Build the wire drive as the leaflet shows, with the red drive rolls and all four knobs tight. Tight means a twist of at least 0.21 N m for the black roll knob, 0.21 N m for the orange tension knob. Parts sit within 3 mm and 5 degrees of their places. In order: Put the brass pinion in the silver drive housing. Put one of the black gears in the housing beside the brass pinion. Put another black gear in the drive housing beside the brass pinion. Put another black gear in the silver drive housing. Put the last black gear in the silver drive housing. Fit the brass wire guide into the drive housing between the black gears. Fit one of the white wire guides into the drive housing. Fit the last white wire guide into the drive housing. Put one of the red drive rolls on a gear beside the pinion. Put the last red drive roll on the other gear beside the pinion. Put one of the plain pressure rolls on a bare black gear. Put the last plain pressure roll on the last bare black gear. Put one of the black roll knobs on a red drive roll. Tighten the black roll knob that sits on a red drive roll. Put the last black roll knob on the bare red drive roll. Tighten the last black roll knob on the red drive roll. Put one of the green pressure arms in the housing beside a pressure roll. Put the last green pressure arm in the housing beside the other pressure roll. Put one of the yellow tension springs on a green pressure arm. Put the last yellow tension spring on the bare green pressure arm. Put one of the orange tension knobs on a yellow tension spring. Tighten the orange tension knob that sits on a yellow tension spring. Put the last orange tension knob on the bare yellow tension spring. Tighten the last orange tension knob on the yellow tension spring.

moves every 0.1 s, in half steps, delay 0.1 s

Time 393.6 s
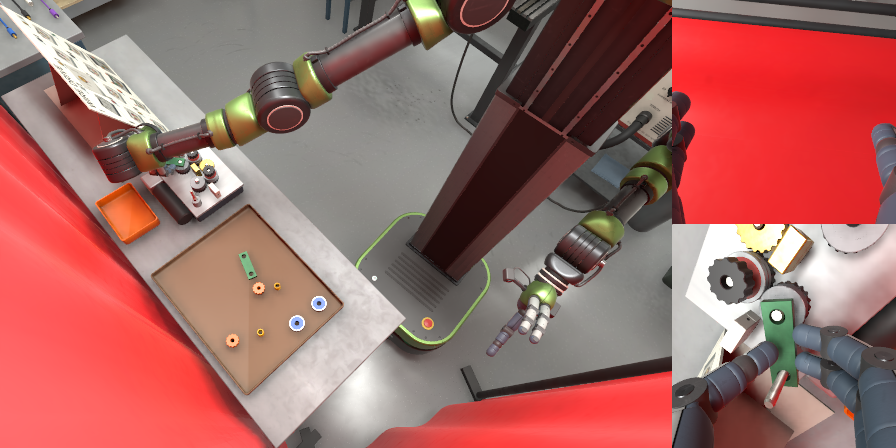C565 R413730399505596528491529405012t500487644i512515646m488515646e489656387 L600698282434493426495600495126t500575645i512426647m488426647e702667380

Rt500494501i500504500m500504500
Rt500494501m500503500
Ri500502501
Rt500497501i500502501m500502501
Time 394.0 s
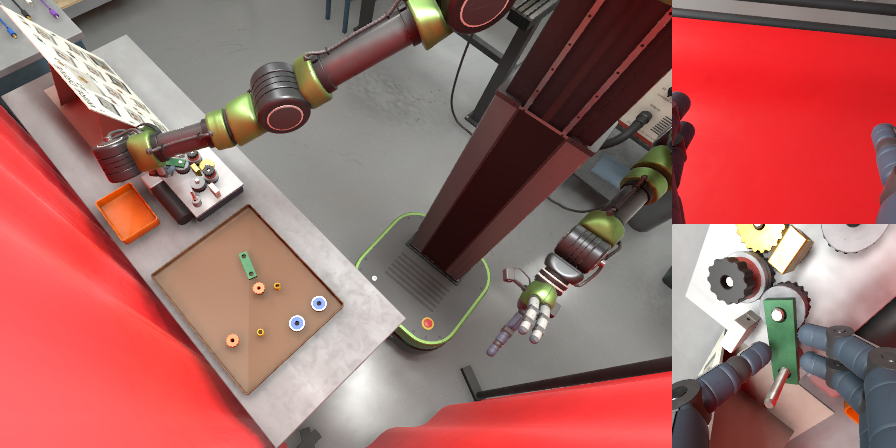C565 R413730399505596528491529405022t500481644i512519646m488520646e489656387 L600698282434493426495600495126t500575645i512426647m488426647e702667380

hold
hold
R502478501t500497501i500502500m500502500
R502456501
R506422496498496499500t500498500i500502500
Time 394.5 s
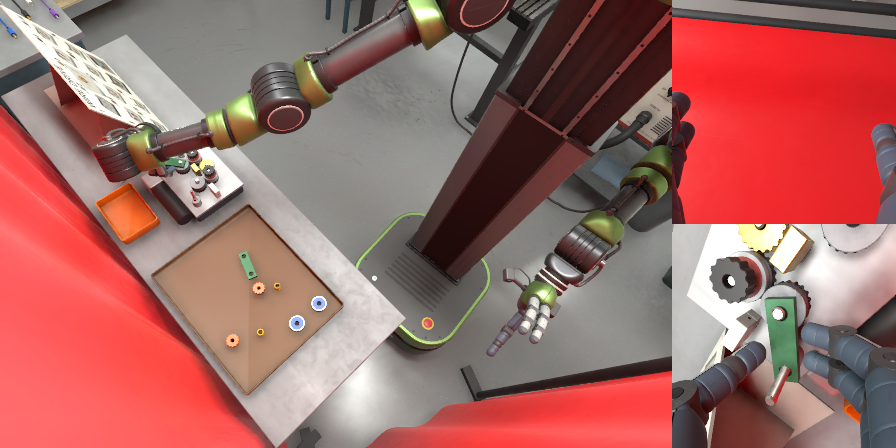C565 R413727399505596528491529405028t500477646i512522647m488522647e490658387 L600698282434493426495600495126t500575645i512426647m488426647e702667380

R516406487498488499500
R537420462496466501500
R559452438494444500500
R576484419490424498500
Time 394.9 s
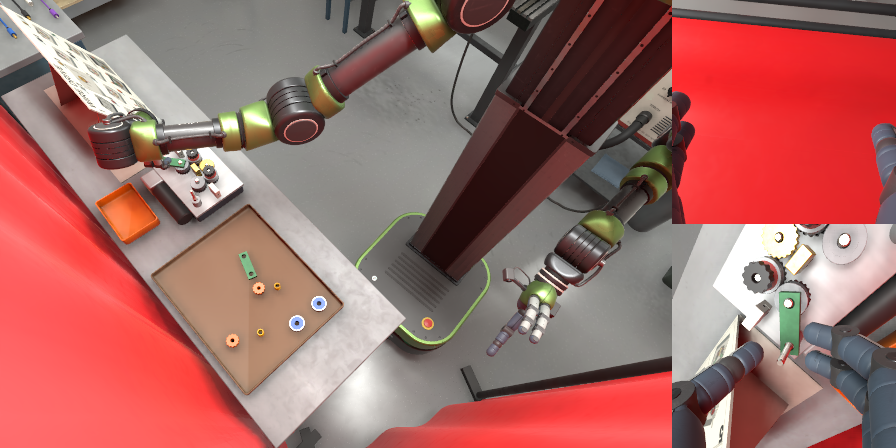C565 R417715393500597526506526404030t500476645i512523647m488523647e501671387 L600698282434493426495600495126t500575645i512426647m488426647e702667380

R584504409490414498500
R588514404489410496500
R588520404489408494500
R586520404490408492500
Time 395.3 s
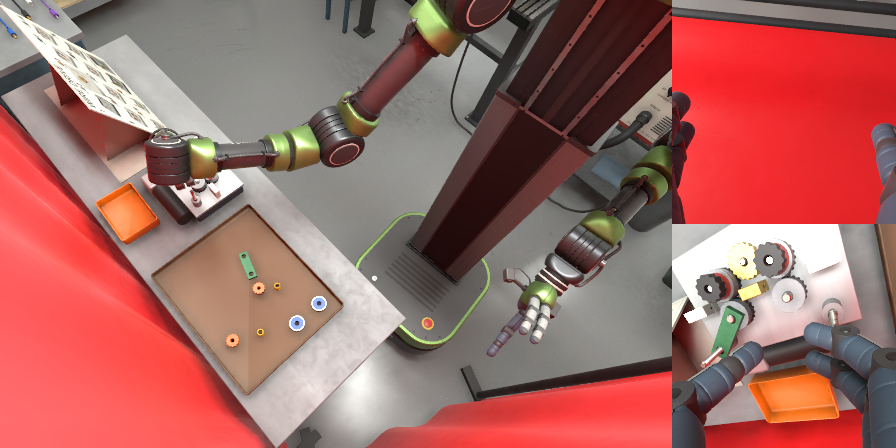C565 R431716377491598517554519418030t500476645i512523647m488523647e522687387 L600698282434493426495600495126t500575645i512426647m488426647e702667380

R586522404490408492500
R586522404490408492500
R586522404491408490500
R584522403493408489500
